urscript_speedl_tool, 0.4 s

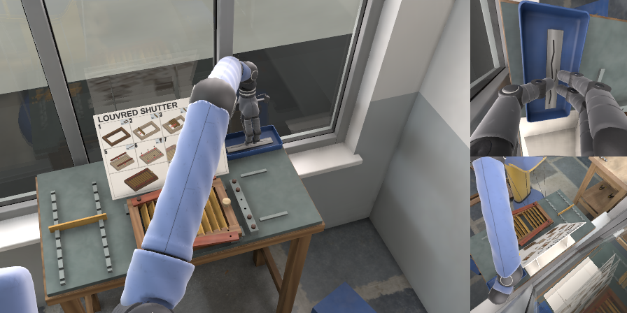R 92 1325 1312, 7 98 -21, 30 -22 -93, 4, tips 0 -1 171, 15 26 179, -15 26 180. Base. Camera 1386, 2 74 67, 100 -3 0

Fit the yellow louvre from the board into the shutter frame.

speedl(in_tool([0.000, 0.002, -0.014, 0.00, 0.00, 0.00]), a=5)
rq_move(255)
set_thumb([0.000, 0.003, -0.002])
set_index([0.000, 0.002, -0.003])
set_middle([0.000, 0.000, -0.002])
set_base([0.000, 0.000, 0.000])
